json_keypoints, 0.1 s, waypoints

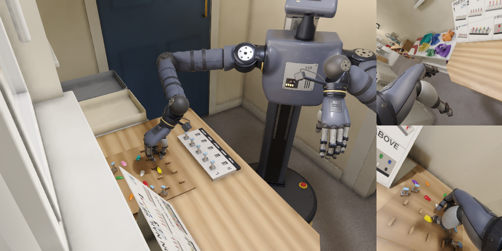R 481 -516 88, 1 0 -100, 61 -80 1, 5, tips 15 32 124, 16 61 125, 6 44 75, -9 40 66, -21 39 60. L 527 24 276, 0 0 -100, -100 0 0, 96, tips 15 12 123, 21 -106 124, 4 -106 125, -13 -107 122, -28 -104 102. Base. Camera 1306 -228 873, -79 -16 -59, -18 98 -2
{"right": {"points": [480.0, -515.5, 208.4, 473.6, -505.6, 88.3, 488.9, -525.7, 88.5], "thumb": [15.3, 32.4, 124.0], "index": [15.6, 61.4, 124.9], "middle": [6.2, 44.0, 74.7], "ring": [-9.5, 40.1, 65.6], "little": [-21.3, 38.9, 59.6]}, "left": {"points": [527.5, 23.9, 396.2, 469.5, 24.0, 276.2, 585.5, 24.0, 276.1], "thumb": [15.1, 12.0, 123.1], "index": [21.1, -105.7, 124.2], "middle": [4.0, -106.2, 125.3], "ring": [-12.5, -106.9, 121.6], "little": [-28.1, -104.4, 102.2]}, "base": [0.0, 0.0, 0.000]}

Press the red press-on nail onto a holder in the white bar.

{"right": {"points": [479.4, -517.0, 206.5, 472.4, -507.0, 86.4, 487.0, -527.4, 86.5], "thumb": [15.4, 32.2, 124.1], "index": [15.4, 61.8, 125.0], "middle": [6.2, 43.9, 74.6], "ring": [-9.5, 40.2, 65.2], "little": [-21.0, 39.0, 59.0]}, "left": {"points": [527.2, 23.2, 396.5, 469.1, 23.2, 276.6, 585.1, 23.2, 276.5]}}
